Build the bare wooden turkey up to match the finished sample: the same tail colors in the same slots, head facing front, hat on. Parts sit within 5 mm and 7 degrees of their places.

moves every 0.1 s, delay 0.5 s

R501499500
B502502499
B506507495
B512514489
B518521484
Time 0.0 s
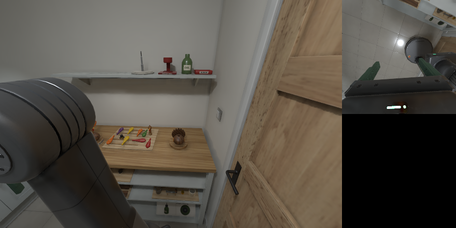C525 R369592299500600500593500537110e458518281

R499501502 B524527479
B530533474
B535538470
B539542467
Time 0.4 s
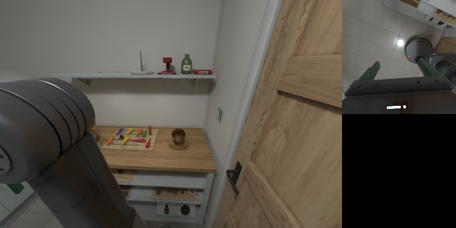C525 R369592299500600500593500537110e458518280

B543546464
B546549461
B547551460
B548551459
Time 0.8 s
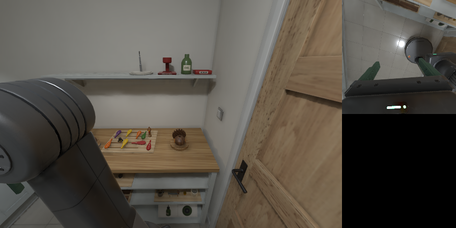C525 R369592299500600500593500537110e460518280

B548551459
B548551459
B546550461
B543547463
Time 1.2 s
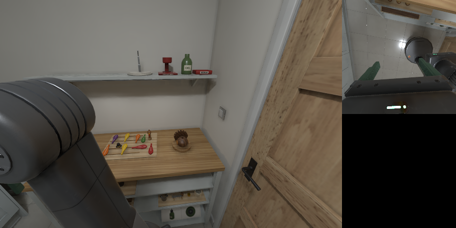C525 R369592299500600500593500537110e461518279

B540543466
B536539469
B531534473
B525528478
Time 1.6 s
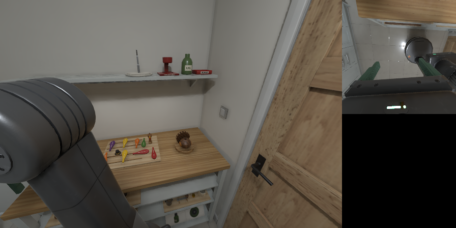C525 R369592299500600500593500537110e462518279

B520522483
B514516488
B508509493
hold
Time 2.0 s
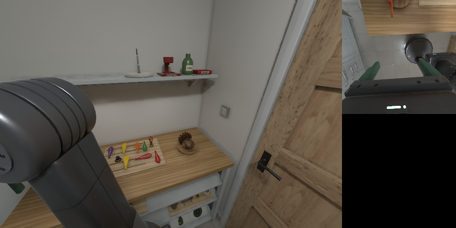C525 R369593300501600500593499537110e461518279

hold
hold
hold
hold
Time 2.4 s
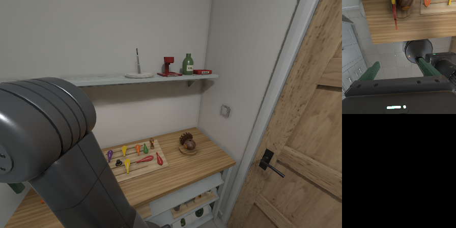C525 R369593300501600500593499537110e460518280

hold
hold
hold
hold
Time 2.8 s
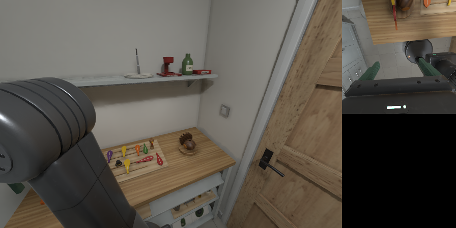C525 R369592299500600500593500537110e458518281

hold
hold
hold
R502499501
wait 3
R503502507500500500460
R505505516499500499460
R508511529499500498460
R510516540499500497460
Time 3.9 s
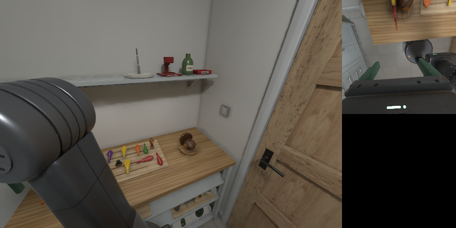C525 R369592300500600500593500537110e458518281

R513521551499500497471
R516524557498500497500
R519525559498500497500
R521525559498501497500
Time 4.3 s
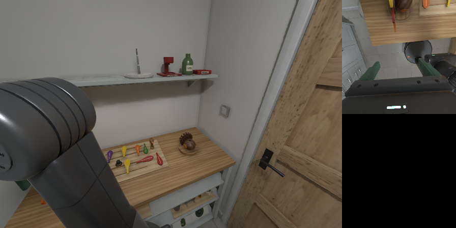C525 R370594304501600499593499537097e458518281

R520524558499501497500
R519524557499500498500
R519525558
R521526559500500499500
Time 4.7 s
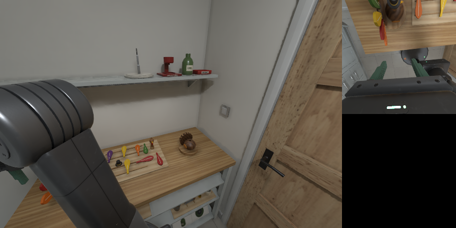C525 R376603326506600496593496537064e453519287

R522527558500500499500
R523528557499500500500
R524527558
R525527558500499501500
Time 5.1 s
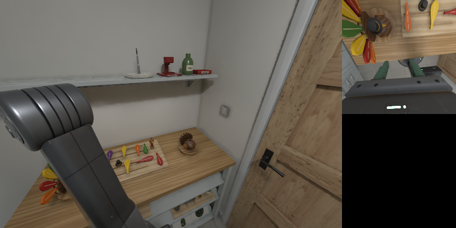C525 R384614350509599493593494537057e446522297

R524526557501499501500
R522527555
R522527554502500502500
R524527554502499503500
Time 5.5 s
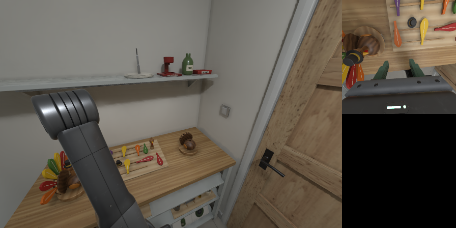C525 R393626375510599491593494537057e440528312

R527527555503499503500
R527527556503499502500
R527527555503499502500
R527527553504499503500
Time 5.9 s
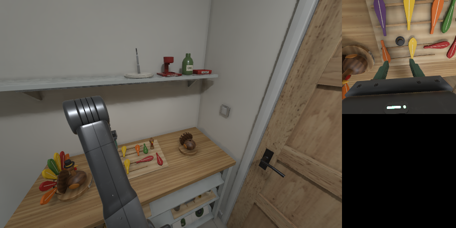C525 R402638399509599491593495537057e437537329

R524525547504500503500
R520520540504500503500
R515514528
R510509517502499501500
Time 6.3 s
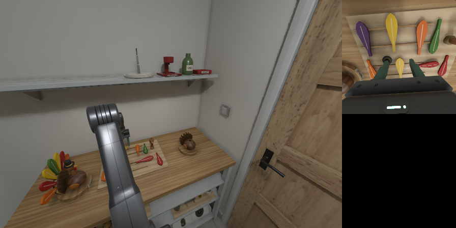C525 R413650422505600494592498539057e438549345

R505504507
hold
R500499499501500500500
hold
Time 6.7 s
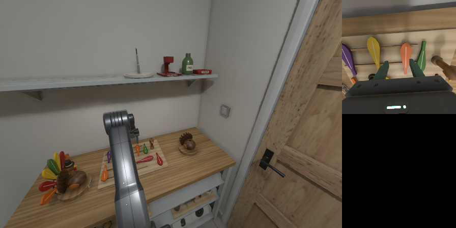C525 R423660441501600498592500539057e442561359

hold
hold
hold
hold
